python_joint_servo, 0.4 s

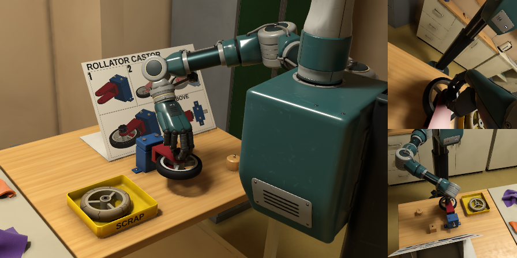R joints 90 42 -107 81 123 -94 -125, 480 -184 931, 1 0 -100, -94 33 -1, 23, tips 13 28 124, 25 67 125, 4 65 124, -10 40 61, -21 39 55. Torso joints 723. Base. Camera -225 675 1538, 55 -71 -44, -78 -63 5
arm.servo_j([1.578, 0.732, -1.869, 1.420, 2.149, -1.639, -2.181])
arm.gripper.move(0.023)
arm.move_thumb(0.013, 0.028, 0.124)
arm.move_index(0.025, 0.067, 0.125)
arm.move_middle(0.004, 0.065, 0.124)
arm.move_ring(-0.010, 0.040, 0.061)
arm.move_little(-0.021, 0.039, 0.055)
torso.move(0.723)
base.move(0.000, 0.000, 0.000)

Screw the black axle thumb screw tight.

arm.servo_j([1.576, 1.000, -1.850, 1.633, 2.221, -1.168, -1.499])
arm.gripper.move(0.009)
arm.move_thumb(0.019, 0.050, 0.117)
arm.move_index(0.022, 0.056, 0.122)
arm.move_middle(0.006, 0.058, 0.122)
arm.move_ring(-0.010, 0.041, 0.057)
arm.move_little(-0.021, 0.040, 0.052)
torso.move(0.721)
